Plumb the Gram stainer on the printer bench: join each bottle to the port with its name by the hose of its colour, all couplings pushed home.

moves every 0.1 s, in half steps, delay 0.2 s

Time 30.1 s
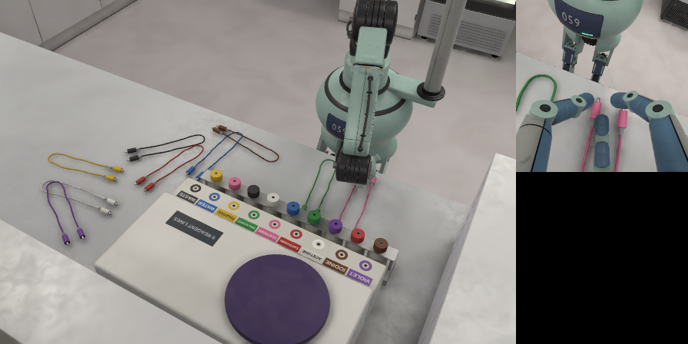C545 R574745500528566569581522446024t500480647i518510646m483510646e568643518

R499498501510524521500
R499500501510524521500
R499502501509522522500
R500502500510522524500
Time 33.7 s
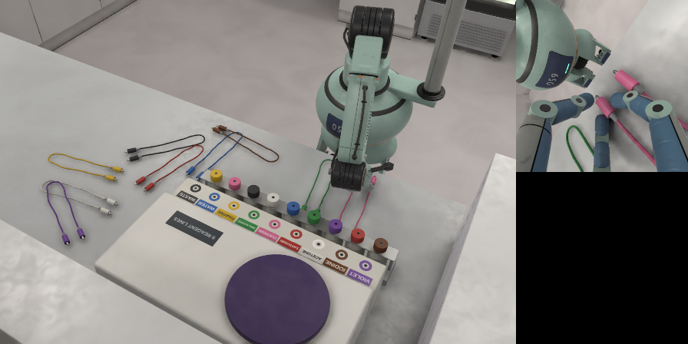C545 R573753501531567568473574439024t500480647i518510646m483510646e567647516

R500504500i500500501
R500504500
R500500500i500501501m499502501
Ri500502501
Ri500502501
Ri500502501m499502501
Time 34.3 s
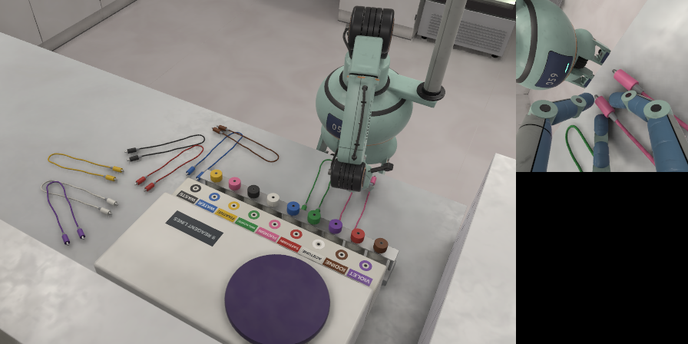C545 R573753501531567568473574439023t500480647i517509646m483509646e567647516

hold
Ri500503501m499503501
Ri494497501m506497501
Rm506498501
Ri495498500
R501500501i496499500
hold
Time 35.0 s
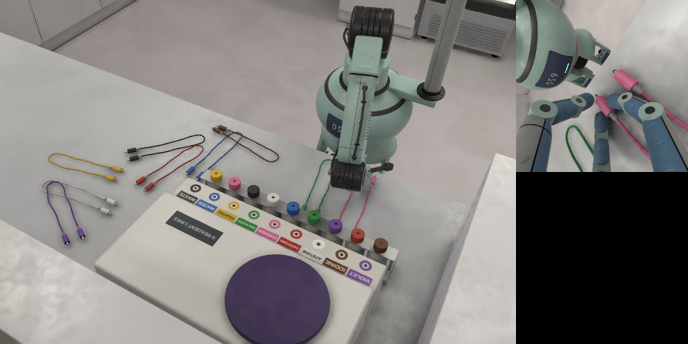C545 R573753501531567568473574439017t500480647i513507648m486507648e567647516

hold
Ri496500499
hold
hold
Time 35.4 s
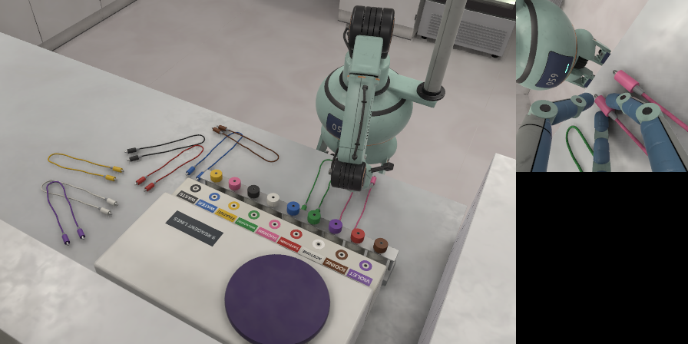C545 R573753501531567568473574439017t500480647i513507649m486507648e567647516

hold
Ri491496495m510495496
Ri487494493m513494493
hold
Ri488497495m511497495
Rm511499496
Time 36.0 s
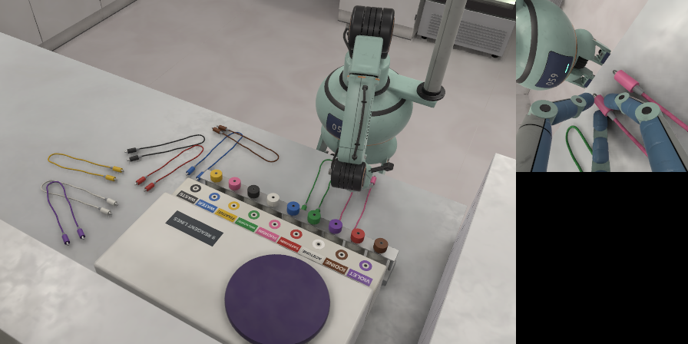C545 R573753501531567568473574439014t500480647i512504647m487504647e567647516

Ri489499496
hold
hold
hold
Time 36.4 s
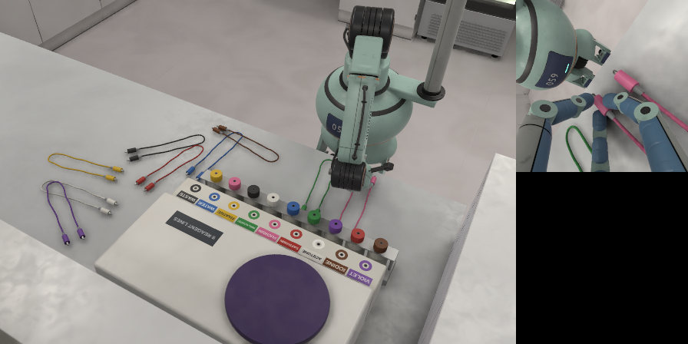C545 R573753501531567568473574439014t500480647i512503648m487504647e567647516

R500496500
R500492500
R500488500
R500484500
R501480501
